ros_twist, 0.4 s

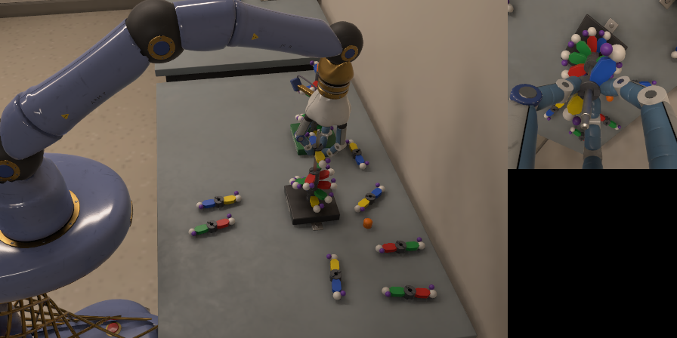R 639 67 962, -6 2 -100, 99 8 -6, 17, tips 0 -21 146, 14 9 145, -9 6 145. Base. Camera 380 -711 1675, 11 72 -69, 99 -15 0

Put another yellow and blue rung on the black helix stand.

twist: {linear: {x: -0.001, y: 0.000, z: -0.050}, angular: {x: 0.00, y: 0.00, z: 0.00}}
gripper: {position: 0.002}
thumb: {thumb_x: 0.000, thumb_y: 0.000, thumb_z: 0.000}
index: {index_x: 0.000, index_y: 0.000, index_z: 0.000}
middle: {middle_x: 0.000, middle_y: 0.000, middle_z: 0.000}
cmd_vel: {linear: {x: 0.000, y: 0.000}, angular: {z: 0.000}}
